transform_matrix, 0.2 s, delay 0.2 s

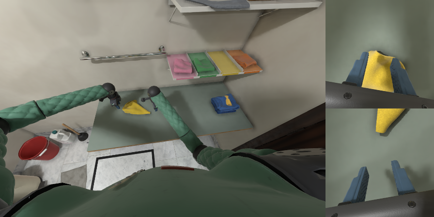R 669 -27 860, 10 0 -99, 97 21 10, 40. L 738 280 860, 7 0 -100, 100 2 7, 38. Base. Head -9 54. Camera 135 -7 1602, 57 -9 -82, -15 -99 0
right matrix: -0.204 0.974 0.103 0.669 0.979 0.205 0.000 -0.027 -0.021 0.100 -0.995 0.860; gripper: 0.040
left matrix: -0.022 0.997 0.073 0.738 1.000 0.022 -0.002 0.280 -0.004 0.073 -0.997 0.860; gripper: 0.038
base: 0.000 0.000 0.000
head: -0.151 0.949

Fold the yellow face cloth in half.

right matrix: -0.204 0.974 0.102 0.669 0.979 0.205 -0.001 -0.026 -0.022 0.100 -0.995 0.860
left matrix: -0.250 0.967 0.056 0.743 0.968 0.251 -0.004 0.274 -0.018 0.053 -0.998 0.857; gripper: 0.046
head: -0.152 0.947
